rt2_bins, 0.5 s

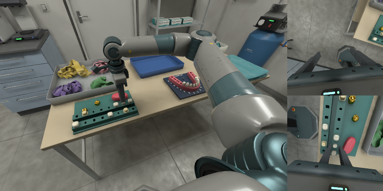R 564 -137 83, 0 0 -100, 99 -11 0, 31. L 441 423 264, 0 0 -100, 33 -94 0, 128. Base. Head -28 44. Camera 128 -37 515, 64 -33 -69, -46 -89 0

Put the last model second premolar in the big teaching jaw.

0 127 126 127 128 128 128 193 128 128 128 128 128 128 0 128 128 128 128 128
